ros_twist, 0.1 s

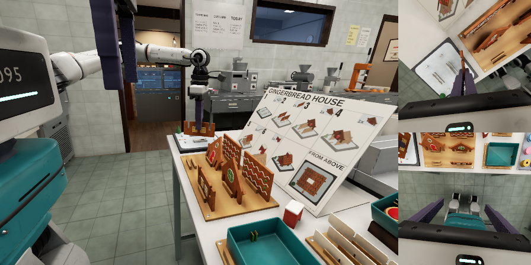R 303 36 1173, 0 0 -100, 0 -100 0, 128. L 497 382 968, 0 0 -100, -37 -93 0, 5. Camera 382 -320 1193, 15 93 -33, 99 -16 2

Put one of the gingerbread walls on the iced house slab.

right_twist: {linear: {x: 0.000, y: 0.000, z: 0.000}, angular: {x: 0.00, y: 0.00, z: 0.00}}
right_gripper: {position: 0.128}
left_twist: {linear: {x: 0.035, y: 0.085, z: -0.015}, angular: {x: 0.00, y: -0.06, z: 0.65}}
left_gripper: {position: 0.005}
